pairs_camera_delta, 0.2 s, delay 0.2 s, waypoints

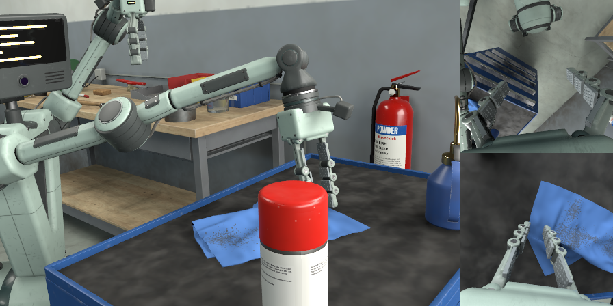R 157 80 817, 20 98 5, -83 20 -52, 32. L -216 -219 1136, 6 96 27, -4 -27 96, 116. Camera 331, -6 -96 -27

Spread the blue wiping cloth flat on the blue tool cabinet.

R: position x=-2 y=-4 z=-4 rotation rx=+0.0 ry=-0.2 rz=+0.1 grip=+1 | L: position x=+32 y=+18 z=-19 rotation rx=-6.2 ry=-12.2 rz=+1.6 grip=-40
